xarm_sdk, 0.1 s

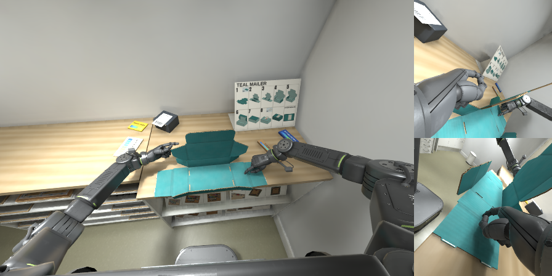R 466 -269 867, 0 3 -100, 3 100 3, 0, tips 28 65 79, 24 92 102, 4 33 54, -9 32 49, -18 31 46. L 514 133 991, -28 -96 5, -94 29 18, 0, tips 27 -65 80, 24 -92 102, 5 -34 54, -8 -31 49, -18 -32 45. Base. Head -3 48. Camera 130 -3 1511, 67 -4 -74, -5 -100 0
right.set_servo_cartesian([466.0, -268.9, 867.4, 178.3, -0.2, 178.0])
right.set_gripper_position(0)
right.move_thumb(27.5, 65.4, 79.4)
right.move_index(24.0, 92.1, 101.9)
right.move_middle(4.4, 33.4, 54.2)
right.move_ring(-8.6, 31.6, 49.2)
right.move_little(-18.0, 31.5, 45.8)
left.set_servo_cartesian([513.6, 133.3, 991.1, 74.9, -79.0, -1.6])
left.set_gripper_position(0)
left.move_thumb(27.3, -65.5, 79.5)
left.move_index(24.5, -92.2, 102.3)
left.move_middle(4.8, -34.0, 53.6)
left.move_ring(-8.4, -31.4, 49.5)
left.move_little(-18.1, -32.0, 45.4)
base.move(0.0, 0.0, 0.0)
head.move(-3.0, 48.0)

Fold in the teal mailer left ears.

right.set_servo_cartesian([465.8, -270.9, 859.8, 180.1, 0.0, 178.0])
right.move_thumb(27.6, 65.7, 79.4)
right.move_index(22.0, 79.1, 105.8)
right.move_middle(4.4, 33.4, 54.1)
right.move_ring(-8.6, 32.5, 49.1)
right.move_little(-17.8, 31.3, 46.4)
left.set_servo_cartesian([516.6, 145.4, 984.5, 119.6, -83.4, -49.4])
left.move_thumb(27.2, -65.2, 79.5)
left.move_index(24.5, -92.0, 102.3)
left.move_ring(-8.5, -31.4, 49.6)
left.move_little(-18.0, -32.0, 45.2)
base.move(0.1, -0.2, 0.0)
head.move(-3.1, 48.0)
